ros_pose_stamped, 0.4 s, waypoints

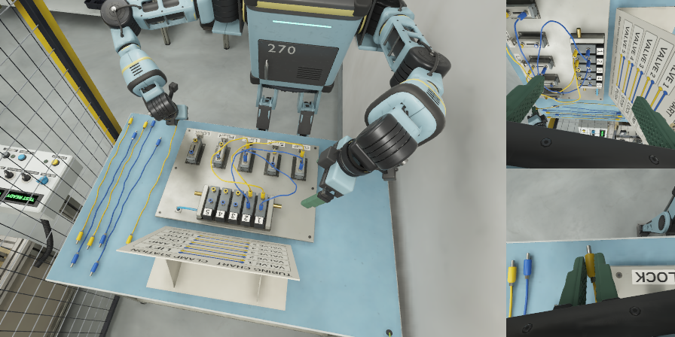R 258 -419 71, -54 -10 -84, -18 98 0, 11. L 619 74 346, -9 -37 -93, 97 -25 1, 110. Base. Camera 943 -26 911, -51 -7 -86, -15 99 1
right_pose: {position: {x: 0.2576, y: -0.4188, z: 0.0713}, orientation: {x: 0.085, y: -0.955, z: 0.025, w: 0.284}}
right_gripper: {position: 0.0115}
left_pose: {position: {x: 0.6187, y: 0.0745, z: 0.3464}, orientation: {x: 0.777, y: 0.599, z: -0.150, w: 0.122}}
left_gripper: {position: 0.1096}
base: {forward: 0.0000, left: 0.0000, turn_left: 0.000}

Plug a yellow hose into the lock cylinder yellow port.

right_pose: {position: {x: 0.2680, y: -0.3980, z: 0.1209}, orientation: {x: 0.239, y: -0.962, z: 0.029, w: 0.131}}
right_gripper: {position: 0.0000}
left_pose: {position: {x: 0.6188, y: 0.0744, z: 0.3464}, orientation: {x: 0.777, y: 0.599, z: -0.150, w: 0.122}}
base: {forward: 0.0000, left: -0.0001, turn_left: 0.000}
